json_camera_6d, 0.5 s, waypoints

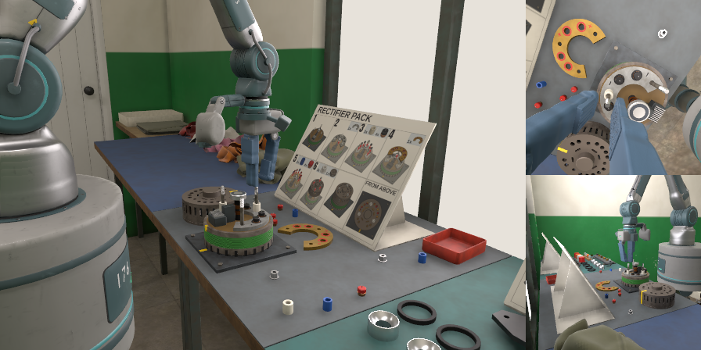R -19 10 902, 0 96 27, -77 17 -62, 22. Camera 399, 0 -96 -27
{"arm": {"position": [-0.019, 0.010, 0.902], "rotation": [0.643, 0.208, -0.737, -0.766, 0.170, -0.621], "gripper": 0.022}}

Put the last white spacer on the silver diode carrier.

{"arm": {"position": [0.000, 0.021, 0.817], "rotation": [0.134, 0.272, -0.953, -0.991, 0.032, -0.130], "gripper": 0.022}}
